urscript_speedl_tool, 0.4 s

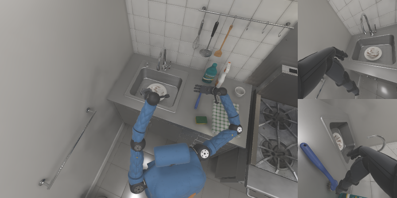R 429 1188 715, 8 86 51, -96 -6 26, 96, tips 17 -13 122, 29 106 123, 6 107 125, -18 107 121. L -28 914 494, 0 100 0, 39 0 -92, 96, tips 17 13 122, 29 -106 123, 6 -107 125, -18 -107 121. Camera 1491, -3 88 48, 100 4 0

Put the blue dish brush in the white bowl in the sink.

speedl(in_tool([0.040, -0.010, 0.002, 0.02, 0.44, 0.28]), a=5) # right
rq_move(0) # right
set_thumb([0.000, 0.000, 0.000]) # right
set_index([0.000, 0.000, 0.000]) # right
set_middle([0.000, 0.000, 0.000]) # right
set_ring([0.000, 0.000, 0.000]) # right
speedl(in_tool([0.000, 0.000, 0.000, 0.00, 0.00, 0.00]), a=5) # left
rq_move(0) # left
set_thumb([0.000, 0.000, 0.000]) # left
set_index([0.000, 0.000, 0.000]) # left
set_middle([0.000, 0.000, 0.000]) # left
set_ring([0.000, 0.000, 0.000]) # left
